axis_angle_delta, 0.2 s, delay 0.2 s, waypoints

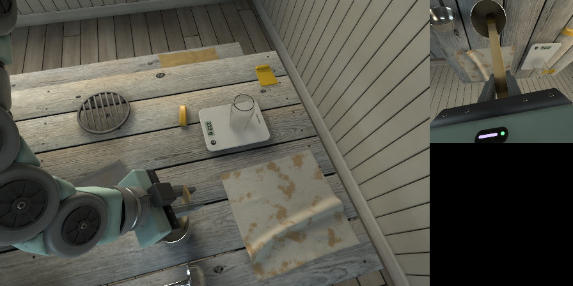R 369 -538 237, 60 16 -79, -26 97 0, 23. Camera 370 -664 726, 14 44 -89, 97 -24 3

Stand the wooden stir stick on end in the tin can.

position: 0.0 0.0 -0.4; rotation: -0.42 -0.08 0.90 0.5; gripper: 1.6
